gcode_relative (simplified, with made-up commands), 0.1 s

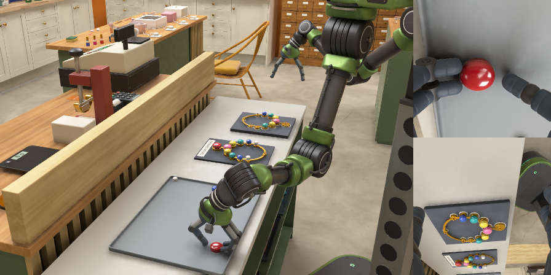R 700 -229 992, -14 22 -97, -84 -54 0, 126, tips 0 -75 146, 12 74 147, -12 74 147. L 64 740 829, 1 0 -100, 84 54 1, 39, tips 0 29 130, 12 -28 131, -12 -27 130. Base. Camera -712 1380 1608, 72 -57 -41, -62 -79 0

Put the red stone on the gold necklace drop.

T2 G91 G1 X-0.1 Y-0.8 Z-0.8 A0.0 B0.0 C0.0 S38.4
